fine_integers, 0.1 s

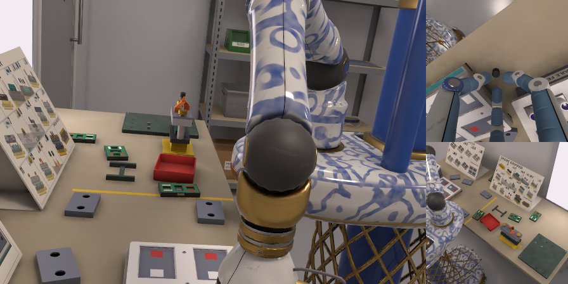R 319 499 34, 0 0 -100, 91 41 0, 22, tips 0 -19 146, 16 9 147, -17 10 147. Base. Camera 490 927 426, -22 -93 -29, -97 19 12
31925,49922,3429,-17099,-26341,11,2233,0,-1913,14649,1635,943,14653,-1681,987,14694,0,0,0

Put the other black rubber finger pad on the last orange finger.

31694,49749,1831,-17098,-26344,27,2248,0,-1921,14649,1666,973,14649,-1621,958,14693,3,15,0
